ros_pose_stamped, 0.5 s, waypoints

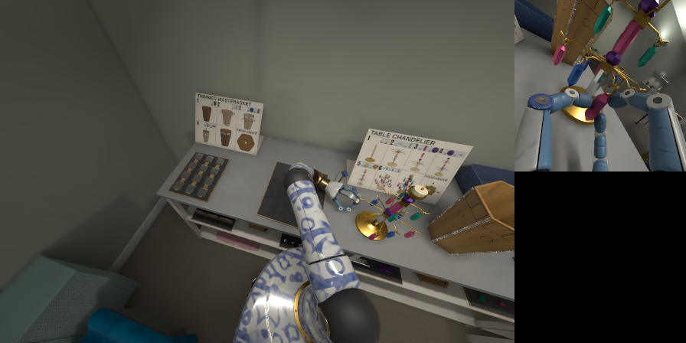R 499 -121 913, -36 -93 -1, -93 36 6, 25, tips 0 -21 132, 18 10 133, -17 10 132. Base. Head 20 52. Camera 11 177 1606, 58 21 -79, 34 -94 0
pose: {position: {x: 0.4988, y: -0.1213, z: 0.9132}, orientation: {x: 0.418, y: -0.575, z: 0.380, w: 0.591}}
gripper: {position: 0.0251}
thumb: {thumb_x: 0.0000, thumb_y: -0.0214, thumb_z: 0.1323}
index: {index_x: 0.0179, index_y: 0.0103, index_z: 0.1325}
middle: {middle_x: -0.0169, middle_y: 0.0099, middle_z: 0.1320}
base: {forward: 0.0000, left: 0.0000, turn_left: 0.000}
head: {pan: 0.348, tilt: 0.908}

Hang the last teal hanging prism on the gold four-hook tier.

pose: {position: {x: 0.4989, y: -0.1212, z: 0.9131}, orientation: {x: 0.418, y: -0.575, z: 0.380, w: 0.592}}
gripper: {position: 0.0395}
thumb: {thumb_x: 0.0000, thumb_y: -0.0303, thumb_z: 0.1322}
index: {index_x: 0.0255, index_y: 0.0152, index_z: 0.1326}
middle: {middle_x: -0.0254, middle_y: 0.0149, middle_z: 0.1320}
base: {forward: 0.0000, left: 0.0001, turn_left: 0.000}
